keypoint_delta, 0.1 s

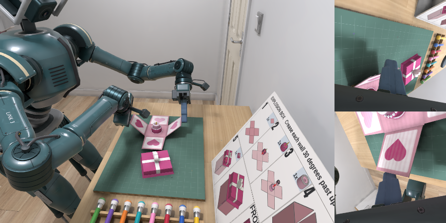R -155 465 788, 2 73 68, -12 68 -73, 0. L 56 465 766, -2 73 -68, -13 -67 -73, 0. Base. Camera 541, -1 49 87, 100 2 0

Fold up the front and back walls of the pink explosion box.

R520489498502500499502500499 L483490502496500500496500500 B500500500
